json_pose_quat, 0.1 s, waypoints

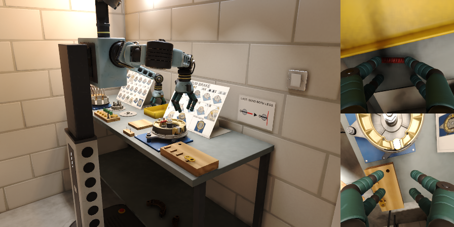R 302 -336 200, 0 0 -100, 99 -17 0, 45, tips 19 -30 131, 19 30 131, -19 30 131, -19 -30 131. L 561 330 18, 0 5 -100, -98 19 1, 37, tips 18 19 133, 19 -34 133, -19 -33 131, -19 32 131. Base. Camera -413 -1270 527, 54 79 -29, 83 -56 0
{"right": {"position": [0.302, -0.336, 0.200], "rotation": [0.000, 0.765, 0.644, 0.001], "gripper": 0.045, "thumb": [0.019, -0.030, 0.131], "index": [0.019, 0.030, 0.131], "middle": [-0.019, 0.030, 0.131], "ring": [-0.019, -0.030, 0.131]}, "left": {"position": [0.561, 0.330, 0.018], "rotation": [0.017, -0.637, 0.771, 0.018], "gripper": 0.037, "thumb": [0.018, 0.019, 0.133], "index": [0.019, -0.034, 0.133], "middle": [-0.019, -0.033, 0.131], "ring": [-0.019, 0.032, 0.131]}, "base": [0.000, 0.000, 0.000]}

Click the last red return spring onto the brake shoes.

{"right": {"position": [0.303, -0.336, 0.200], "rotation": [0.000, 0.765, 0.644, 0.000], "index": [0.019, 0.031, 0.131], "middle": [-0.019, 0.031, 0.131], "ring": [-0.019, -0.031, 0.131]}, "left": {"position": [0.561, 0.330, 0.016], "rotation": [0.015, -0.635, 0.772, 0.017], "gripper": 0.024, "thumb": [0.018, 0.010, 0.131], "index": [0.019, -0.021, 0.131]}, "base": [0.000, -0.001, 0.000]}
